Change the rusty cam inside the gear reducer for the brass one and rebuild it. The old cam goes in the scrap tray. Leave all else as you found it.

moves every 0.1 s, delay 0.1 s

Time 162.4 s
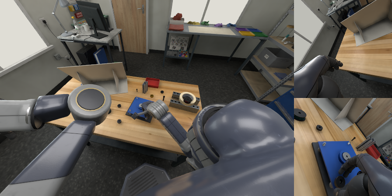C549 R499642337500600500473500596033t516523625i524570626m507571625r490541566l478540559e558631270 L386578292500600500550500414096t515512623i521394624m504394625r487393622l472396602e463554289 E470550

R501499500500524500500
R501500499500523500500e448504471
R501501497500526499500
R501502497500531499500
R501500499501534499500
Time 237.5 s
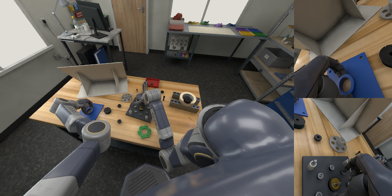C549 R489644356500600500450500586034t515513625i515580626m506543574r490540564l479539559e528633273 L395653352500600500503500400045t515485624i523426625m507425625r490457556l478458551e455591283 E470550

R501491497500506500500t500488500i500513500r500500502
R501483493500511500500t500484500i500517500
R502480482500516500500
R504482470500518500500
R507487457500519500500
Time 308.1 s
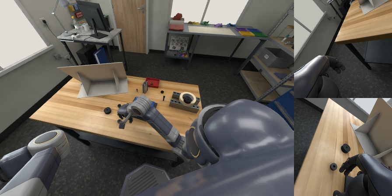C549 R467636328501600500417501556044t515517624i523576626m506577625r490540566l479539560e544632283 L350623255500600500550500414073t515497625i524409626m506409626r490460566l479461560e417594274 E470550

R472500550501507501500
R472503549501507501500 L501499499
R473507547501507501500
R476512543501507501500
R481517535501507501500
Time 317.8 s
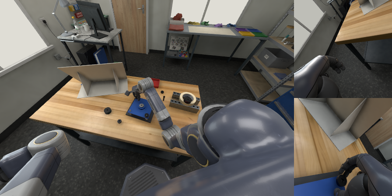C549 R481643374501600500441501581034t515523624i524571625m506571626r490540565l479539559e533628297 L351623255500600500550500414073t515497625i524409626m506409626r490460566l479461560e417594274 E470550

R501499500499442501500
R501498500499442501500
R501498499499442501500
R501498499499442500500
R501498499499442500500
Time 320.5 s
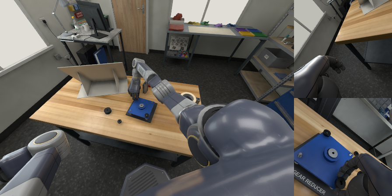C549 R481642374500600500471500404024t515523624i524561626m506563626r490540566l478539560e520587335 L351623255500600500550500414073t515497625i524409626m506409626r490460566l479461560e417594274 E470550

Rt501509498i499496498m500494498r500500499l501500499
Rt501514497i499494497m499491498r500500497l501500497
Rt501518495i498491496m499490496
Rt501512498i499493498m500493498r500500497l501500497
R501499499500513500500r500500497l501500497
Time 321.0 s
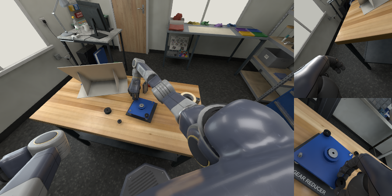C549 R481642374500600500471500404020t515525624i524560625m506561626r490540563l479539557e520587334 L351623255500600500550500414073t515497625i524409626m506409626r490460566l479461560e417594274 E470550

R501500499500532500500t501513497m500492497
R501500499501546500500t501512497m499493497r500500497l500500498
R501500499501552500500t501514496i498493497m499492496l500500498
R501500499500555500500t502515496i498492497m499491496r500501497l500501498
R501500499500556500500t502517496i498491497m500490496l500501498
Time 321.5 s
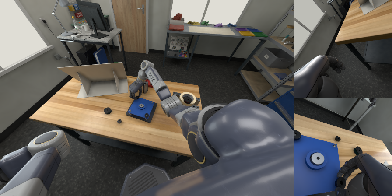C549 R481642374500600501415501447020t514526624i524560625m506562626r490540559l479539553e531605326 L351623255500600500550500414073t515497625i524409626m506409626r490460566l479461560e417594274 E470550

R502500499500556501500
R502500499500556501500t503516496r499501499l500501499
R502500499500556500500
R502500499500556499500
R502500498500556499500t504515496m499488495r500501499l500501499
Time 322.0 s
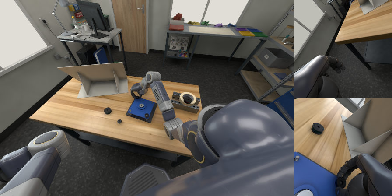C549 R481642374500600500412500548020t514527624i524561626m507563626r490541557l478541552e535624304 L351623255500600500550500414073t515497625i524409626m506409626r490460566l479461560e417594274 E470550

R503500498500556500500
R503500498500556500500
R503500497500556499500i497489496r500501499
R502500497500556499500e479493511
R502500497500556499500
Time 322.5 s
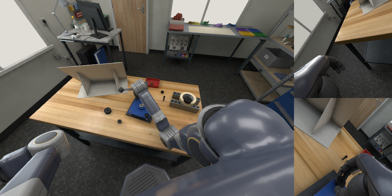C549 R481642375499600500498500600020t517528624i524562626m507563626r490543556l478542551e530628295 L351623255500600500550500414073t515497625i524409626m506409626r490460566l479461560e417594274 E470550

R502500497499556499500
R502500497499556499500t499514496i498487495
R502499496499552499500
R501499496499546499500
R501499496499541499500t498516496i498490497m499491497
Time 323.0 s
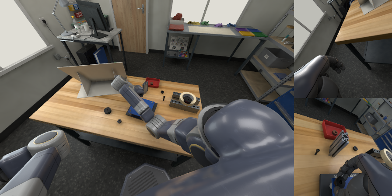C549 R482642375499600501584501555020t517526624i524561625m507561625r490543556l478542551e513618304 L351623255500600500550500414073t515497625i524409626m506409626r490460566l479461560e417594274 E470550

R501499496499526499500
hold
hold
Rt499513497i498492498m500493497
R500499497499496499500t499505499i499497499m500497499
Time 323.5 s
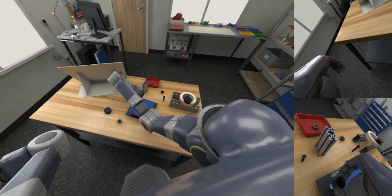C549 R482642375499600501597500526020t516525624i524560626m506561626r490543556l478542551e505611309 L351623255500600500550500414073t515497625i524409626m506409626r490460566l479461560e417594274 E470550

R500499497499487499500t500499500i500501500m500501500
R500499497499475500500t500498500i500502500m500502500
R500500498499460500500t500497500i500503500m500503500
R500500499500448499500t500496500i500503499m500504500
R500500499500443499500t499497500i499508499m500509499r500499502l500499501
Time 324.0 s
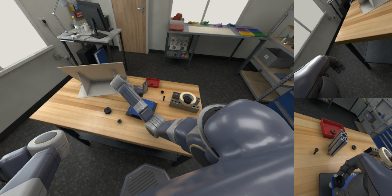C549 R482642375500600500574500567027t517523624i525565626m506564626r490543556l478542551e512617305 L351623255500600500550500414073t515497625i524409626m506409626r490460566l479461560e417594274 E470550

R500500499500442500500t499500500i499508499m500507499r500498506l501498506
R500500499500442500500t499502500i499505500r500499504l500498504
R500500499500443500500i499500500m500501500r500499507
R500500499500443501500i500498500l501499503
R501499499500442501500m500499500r500499505l501499503
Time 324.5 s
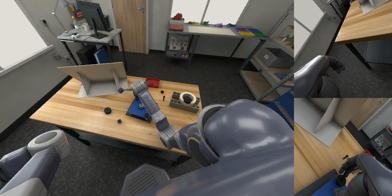C549 R481642374501600500475501597034t516523624i523572625m506571625r490541563l478540555e529628295 L351622255500600500550500414073t515497625i524409626m506409626r490460566l479461560e417594274 E470550

R501499500500442500500r500500502
R501500500500442500500l500500502
R501500500499442501500
R501499500499442501500
R501499499499442500500
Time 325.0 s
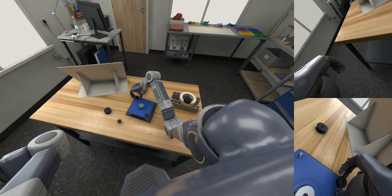C549 R481642374501600501402501522033t515523624i524571625m506570625r490540566l479539559e535623305 L351623255500600500550500414073t515497625i524409626m506409626r490460566l479461560e417594274 E470550

R501499498499442500500
R501498499499442500500
R501498499499443500500
R501498499499447500500
R501498498500451500500
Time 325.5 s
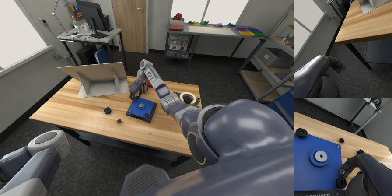C549 R481642374500600500435501424033t515523624i524571625m506570625r490540566l479539559e530602328 L351622255500600500550500414073t515497625i524409626m506409626r490460566l479461560e417594274 E470550

R502498498500465500500
R502498498500484500500
hold
hold
R501500499t500501500
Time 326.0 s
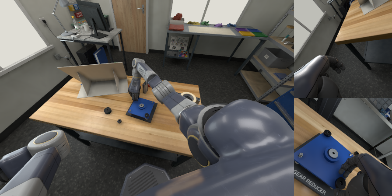C549 R481642374500600500472500404033t515523624i524571625m506570625r490540566l479539559e520587334 L351622255500600500550500414073t515497625i524409626m506409626r490460566l479461560e417594274 E470550

Rt500505500i500495500m500495500
hold
Rt499500500i500495500m500495500
Ri500495500m500495500
Ri500495500m500495500
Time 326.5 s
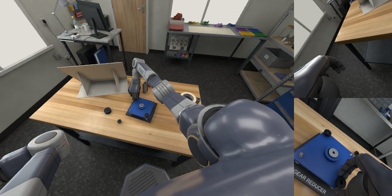C549 R481642374500600500472501404026t515524625i524565625m506565625r490540566l479539559e520587334 L351622255500600500550500414073t515497625i524409626m506409626r490460566l479461560e417594274 E470550

Ri500495500m500495500
Ri500495500m500501500
Ri500495500
Rt500507499i499498499m500496498
Rt501514497i499496498m500492498r500500497l500501498
Rt501512498m500494498l501500497
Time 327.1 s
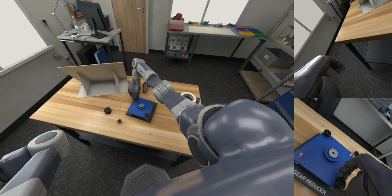C549 R481642374500600500472500404023t515524625i524560626m506563625r490540566l479539559e520587334 L351622255500600500550500414073t515497625i524409626m506409626r490460566l479461560e417594274 E470550

Rt501512497i499495498m500494498r500500497l501501497
R501499498500513500500t501512497i499494498m499493497r500500497l501501498
R500500498500532500500r500500497l501501498
R500500499500546501500r500500497l500500498
R500500499500553501500t501513497r500500497l500500498
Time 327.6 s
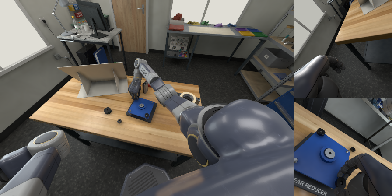C549 R481642374501600500451501413021t515525624i524560625m506562625r490540561l479540555e525594332 L351623255500600500550500414073t515497625i524409626m506409626r490460566l479461560e417594274 E470550

R501500499500555500500t501515496i498493498m500492497l500500498
R501500499500555500500t501516496m500491497r500501497l500501498
R501500500500556500500t502517495i498492497m500490496
R501500500500556500500t503516496l500501499
R502500500500556500500r499501499l500501499
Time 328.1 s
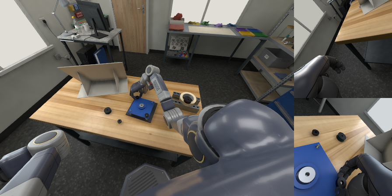C549 R481642374500600500400500497020t514526624i523560625m506563626r490541557l479541552e535618313 L351623255500600500550500414073t515497625i524409626m506409626r490460566l479461560e417594274 E470550

R502500499501556500500
R502500499501556499500
R503500499500555499500m499488495r500502499
R503500499500555500500
R503500498500556499500
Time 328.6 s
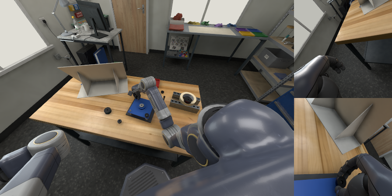C549 R481642374500600500448500585020t516528624i524562625m506564626r490542556l478542551e533628295 L351623255500600500550500414073t515497625i524409626m506409626r490460566l479461560e417594274 E470550

R503500498500556499500t500513496i498489496
R503500498499556499500
R503499497499556499500
R503499497499557498500
R503499496499557499500t498514496
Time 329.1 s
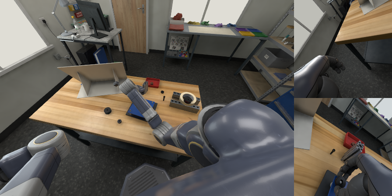C549 R481642375498600501548500588020t517527624i524562625m506563625r490543556l478542551e520623299 L351623255500600500550500414073t515497625i524409626m506409626r490460566l479461560e417594274 E470550

R502499496499556499500
R501499495499541498500t497516496i499491497m500491496
R501498495499518498500
hold
hold
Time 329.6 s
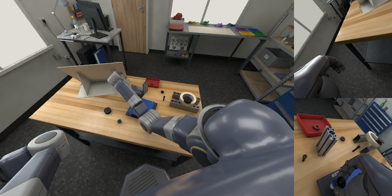C550 R482642375500600502597500526020t516526624i524560625m506562625r490543556l478542551e504611308 L351623254500600500550500414073t515497625i524409626m506409626r490460566l479461560e417594273 E470550

R501499496498499500500t498512497i499494498m500494497
R501499496498496500500t499503499i499498499m500498499
R501499496499487499500t500499500i500501500m500501500
R501499497499475499500t500498500i500502500m500502500
R500499498499460499500t500497500i500503500m500504500
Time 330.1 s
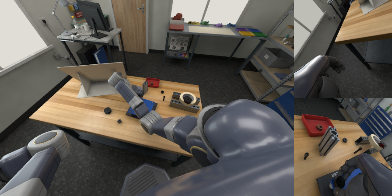C549 R482642374500600501592500538023t517524624i525563625m506563625r490543556l478542551e506612307 L351623255500600500550500414073t515497625i524409626m506409626r490460566l479461560e417594274 E470550

R499500499499448500500t500496500i500504500m500506500
R500500499500443500500t499497500i499507500m500506500r500499502l500499501
R500500499500442500500t499501500i499506500r500498506l501498505
R500500499500442500500t499502500i499503500r500498504l500498504
R500499499500442500500t499502500m500501500r500498506l500500504
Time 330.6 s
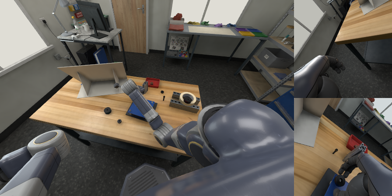C549 R481642374500600499518501598034t516522624i524571625m506570625r490542559l479540554e522625297 L351622255500600500550500414073t515497625i524409626m506409626r490460566l479461560e417594274 E470550

R500499499500442500500r500499505l500499504e523504499
R500500500500442501500l501499504
R501500500500443501500
R501499500500443501500r500500501
R500499499499442501500r500500501
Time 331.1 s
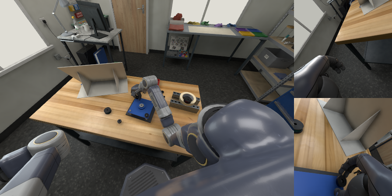C549 R481642374501600500421501562033t515523624i524571625m506571625r490540565l479539559e533627298 L351623255500600500550500414073t515497625i524409626m506409626r490460566l479461560e417594274 E470550

R500499499499442500500
R501499499499442500500
R501499499499442500500
R501498499499442500500
R501498499499442500500
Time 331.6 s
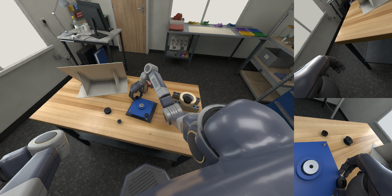C549 R481643374501600501409501458033t515523624i524571625m506571625r490540566l479539559e534613319 L351622255500600500550500414073t515497625i524409626m506409626r490460566l479461560e417594274 E470550

R502498499499446501500
R501498499499451501500
R502498498500465500500
R502498498500484500500
R502499498
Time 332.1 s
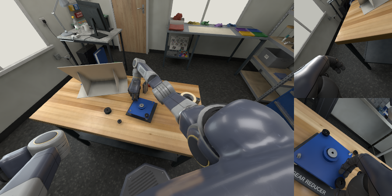C549 R481642374500600500471500404033t515523624i524571625m506571625r490540566l479539559e521588334 L351623255500600500550500414073t515497625i524409626m506409626r490460566l479461560e417594274 E470550

hold
Rt500501500i500499500
Rt500505500i500495500m500495500
hold
Rt499500500i500495500m500495500
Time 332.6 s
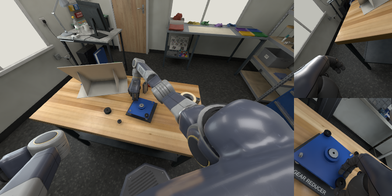C549 R481642374500600500472500404029t515524625i524568625m506568625r490540566l479539559e520587334 L351623255500600500550500414073t515497625i524409626m506409626r490460566l479461560e417594274 E470550

Rt500499500i500495500m500495500
Ri500495500m500495500
Ri500495500m500495500
Ri500495500m500501500
Ri500494500
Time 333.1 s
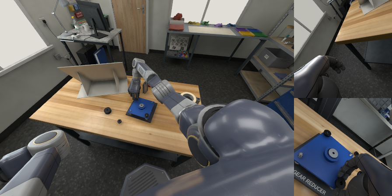C549 R481642374500600500472500404024t515523625i524561626m506562626r490540566l479539559e520587334 L351623255500600500550500414073t515497625i524409626m506409626r490460566l479461560e417594274 E470550

Rt500507499i499498499m500497499
Rt500513497i499496498m500493498r500500498l500501498
Rr500500497l501500497
Rt501512497i499494498m500494498r500500497l501500497
R500499499501513500500t501512497m500493497r500500497l501500498
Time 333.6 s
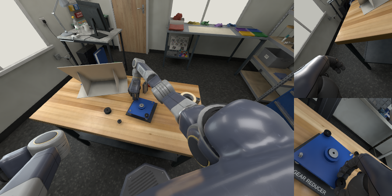C549 R481642374500600500472500404021t515525624i524560625m506562626r490540564l479539557e520587334 L351623255500600500550500414073t515497625i524409626m506409626r490460566l479461560e417594274 E470550

R500500499501532500500r500500497l500500498
R501500499500546500500t501512497m499493497r500500497l500500498
R501500499500553500500t501514496i498493497m499492497r500500497l500500498
R501500499500555500500t501516496i498492497m499491497r500501497l500501498
R501500499500556501500t502517496i498491497m500490496l500501498
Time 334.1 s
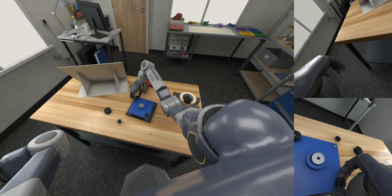C549 R481642374501600500415501447020t515526624i524560625m506563625r490540559l479539554e531605326 L351622255500600500550500414073t515497625i524409626m506409626r490460566l479461560e417594274 E470550

R501500500500556500500r500501498l500501498
R501500500500556500500
R502500499501555500500r499501498l500501499
R502500499500555499500
R502500499500556499500
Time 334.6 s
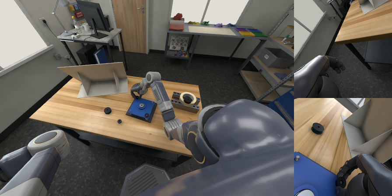C549 R481642374500600500412500548020t514528624i524561626m507564626r490542556l478541551e535624304 L351623255500600500550500414073t515497625i524409626m506409626r490460566l479461560e417594274 E470550

R502500499500556499500
R503500498500556499500
R503500498500556499500t503514496i498489496m499487495r500501500
R503500498500556499500
R503500498500556499500
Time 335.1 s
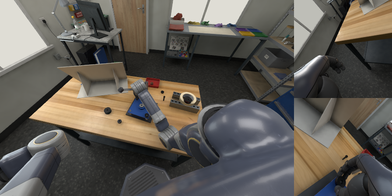C549 R481642375499600500498500600020t517528624i525562626m507564626r490542556l478541551e529628294 L351623255500600500550500414073t515497625i524409626m506409626r490460566l479461560e417594274 E470550

R502500497499556499500
R502499497499556498500t498514496i497488496m499490496
R502499497499556498500
R502499496499555499500
R501499495499541499500
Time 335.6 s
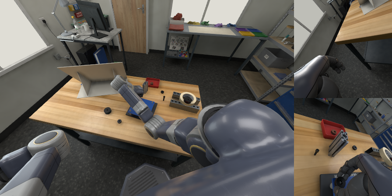C549 R482642375499600501586500551020t518526624i524560625m506561625r490542556l478541551e511618304 L351623255500600500550500414073t515497625i524409626m506409626r490460566l479461560e417594274 E470550

R501499495499519499500t498517495i498490496
hold
hold
R500498496498499499500t497516496i498491497m500492497
R500498496498498499500t499508499i499496499m500496499
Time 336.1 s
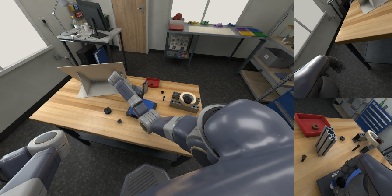C549 R482642375499600502597500525020t517526624i524560625m506561625r490542556l478541551e504611308 L351623255500600500550500414073t515497625i524409626m506409626r490460566l479461560e417594274 E470550

R501499496499496499500t500499500i500499500m500500499
R501499496499487499500t500498500i500501500m500501500
R500499497499475499500t499497500i500502500m500503500
R500499498499460500500t499497499i499503499m500504500
R500500499499448500500t499496500i499508499m500508500r500499502l500499501
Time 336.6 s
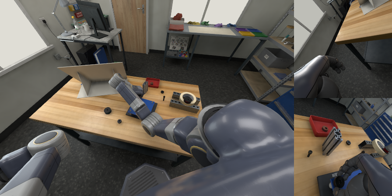C549 R482642374500600500586500551026t518523625i525564626m506563625r490542556l478541551e507615306 L351623255500600500550500414073t515497625i524409626m506409626r490460566l479461560e417594274 E470550

R500500499500443499500t498500500i499508499r500497503l501497503e539525481
R499500499500442500500r500498506l501498505
R499500499500442500500i500501500
R500499499500442500500t499501500r500500503
R501499500500442501500r500500502l500500502
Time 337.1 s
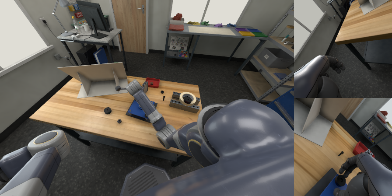C549 R481642374501600499496501600034t516522625i524572625m506571625r490540562l479539556e526627296 L351623255500600500550500414073t515497625i524409626m506409626r490460566l479461560e417594274 E470550

R501500500500443501500r500500502
R500500500500443501500r500500502l500500502
R500499500500442501500r500500502
R501499500500442500500r500500502l501500502
R501499499499442500500
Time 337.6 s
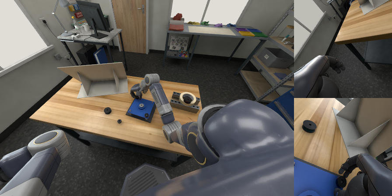C549 R481642374501600501410500543033t515523625i524571625m506571625r490540565l478539559e534626301 L351623255500600500550500414073t515497625i524409626m506409626r490460566l479461560e417594274 E470550

R501499499499442500500
R501498499499442501500
R501498499499442500500
R501498499499443500500
R501498498499446500500
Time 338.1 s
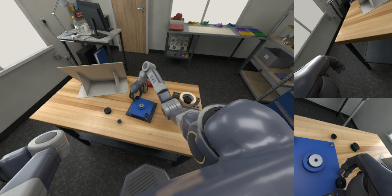C549 R481643374501600501421501439033t515523625i524571625m506571625r490540566l479539560e532608324 L351623255500600500550500414073t515497625i524409626m506409626r490460566l479461560e417594274 E470550

R501498498500450500500
R502498499500465500500
R502498498500485500500
hold
R502500499
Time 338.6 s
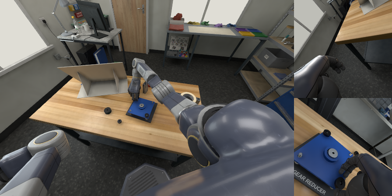C549 R481642374500600500472500404033t515522625i524571625m506571625r490540566l479539560e520587334 L351623255500600500550500414073t515497625i524409626m506409626r490460566l479461560e417594274 E470550

hold
Rt500501500m501499500
R500499498t500506500i500496501m501495500
hold
Rt500502500i500495500m500495500
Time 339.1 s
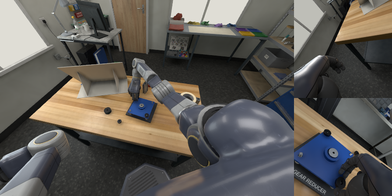C549 R481642374500600500471500404029t515525625i524569626m507568626r490540566l479539560e520587334 L351623255500600500550500414073t515497625i524409626m506409626r490460566l479461560e417594274 E470550

Rt500500499i500493500m500494500
Ri500494500m500494500
Ri500494500m500499500
Ri500493499
Ri500498499m499498499
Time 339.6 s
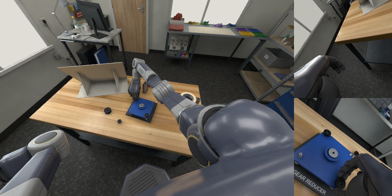C549 R481642374500600500471500404024t515524624i524561626m507563626r490540566l479539560e520587334 L351623255500600500550500414073t515497625i524409626m506409626r490460566l479461560e417594274 E470550

Rt500506499i499497499m499495498r500500499l500500499
Rt501509499i499496499m500493498r500500497l500500497
R501499499500512500500m500494498l501500497
R500500499500531500500i499495498r500500497
R501500499501546501500r500500497l501501497
R501500499501554501500t500510498
